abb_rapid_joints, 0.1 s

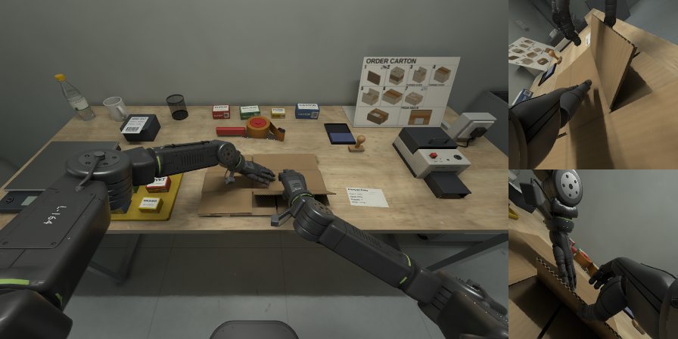R joints 22 37 -53 123 164 63 -119, 504 -91 970, 49 7 -87, 86 13 50, 38, tips 13 13 105, 18 63 105, 3 63 105, -10 64 102, -23 65 92. L joints 76 18 -105 65 108 -37 -39, 572 10 888, -1 5 -100, -28 96 5, 25, tips 46 -87 62, 23 -121 81, 2 -129 85, -15 -122 82, -33 -101 75. Torso joints 809. Base. Head 0 49. Camera 131 0 1476, 66 0 -75, 0 -100 0
T_ROB_R: MoveAbsJ [21.7,36.8,-53.0,122.9,164.4,63.5,-118.6], vmax, fine, tool0;
T_ROB_R: g_MoveTo 37.8;
T_ROB_R: Set_thumb [13.2,12.7,104.8];
T_ROB_R: Set_index [17.6,63.4,105.1];
T_ROB_R: Set_middle [3.4,62.9,105.4];
T_ROB_R: Set_ring [-10.5,63.7,102.3];
T_ROB_R: Set_little [-23.2,65.5,91.9];
T_ROB_L: MoveAbsJ [75.7,18.3,-105.1,64.6,107.9,-36.8,-39.1], vmax, fine, tool0;
T_ROB_L: g_MoveTo 24.9;
T_ROB_L: Set_thumb [46.3,-87.4,62.4];
T_ROB_L: Set_index [22.5,-121.3,80.8];
T_ROB_L: Set_middle [1.9,-128.6,85.4];
T_ROB_L: Set_ring [-14.6,-121.9,81.7];
T_ROB_L: Set_little [-33.3,-100.7,74.9];
Set_torso [808.9];
Set_base [0.0,0.0,0.0];
Set_head [0.0,48.6];

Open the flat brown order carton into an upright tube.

T_ROB_R: MoveAbsJ [20.1,35.7,-50.7,122.6,163.9,62.7,-120.4], vmax, fine, tool0;
T_ROB_R: g_MoveTo 22.8;
T_ROB_R: Set_thumb [13.8,22.2,104.1];
T_ROB_R: Set_index [17.6,63.5,105.1];
T_ROB_R: Set_middle [3.4,63.0,105.0];
T_ROB_R: Set_little [-23.1,65.6,91.8];
T_ROB_L: MoveAbsJ [75.7,17.0,-105.7,63.1,108.0,-38.9,-39.9], vmax, fine, tool0;
T_ROB_L: g_MoveTo 10.0;
T_ROB_L: Set_thumb [46.1,-87.4,62.5];
T_ROB_L: Set_index [22.5,-121.4,81.0];
T_ROB_L: Set_middle [15.9,-110.6,99.3];
T_ROB_L: Set_ring [-15.2,-122.1,81.5];
T_ROB_L: Set_little [-33.4,-100.8,74.8];
Set_base [-0.2,0.0,0.0];
Set_head [-0.1,48.6];
